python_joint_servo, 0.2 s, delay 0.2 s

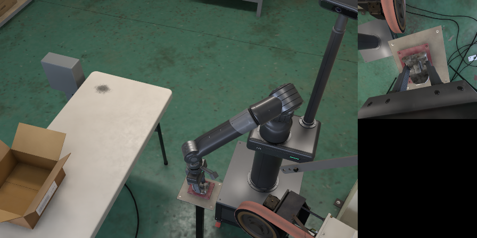R joints -11 36 -54 99 39 70 34, 552 -227 946, 0 17 -99, 100 -1 0, 44. Camera 1351 40 2324, -61 -27 -75, -36 93 -4
arm.servo_j([-0.196, 0.630, -0.946, 1.736, 0.680, 1.217, 0.593])
arm.gripper.move(0.044)

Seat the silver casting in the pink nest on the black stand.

arm.servo_j([-0.197, 0.631, -0.946, 1.738, 0.680, 1.216, 0.592])
arm.gripper.move(0.066)
